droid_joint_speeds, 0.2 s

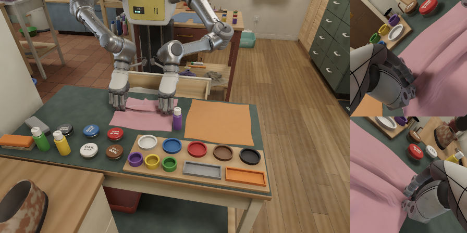R joints 89 16 -91 49 -116 56 -117, 783 50 816, 2 -7 -100, 100 0 2, 0, tips 19 51 130, 25 64 135, 6 62 134, -11 60 131. L joints 53 43 -54 89 36 -68 51, 775 236 815, 0 7 -100, -100 5 0, 3, tips 19 -48 129, 24 -66 133, 6 -67 133, -11 -69 131. Torso joints 649. Base. Camera 1505 383 1376, -77 -12 -63, -15 99 0

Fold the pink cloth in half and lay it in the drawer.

[0.00, 0.00, 0.00, 0.00, 0.00, 0.00, 0.00, 1.00, 0.000, 0.000, 0.000, 0.000, 0.000, 0.000, 0.000, 0.000, 0.000, 0.000, 0.000, 0.000, 0.01, 0.00, 0.00, 0.01, 0.04, -0.05, -0.01, 1.00, 0.004, -0.007, 0.002, -0.001, 0.010, 0.000, 0.000, 0.006, 0.001, 0.000, 0.014, 0.000, 0.000, 0.000, 0.000, 0.00]
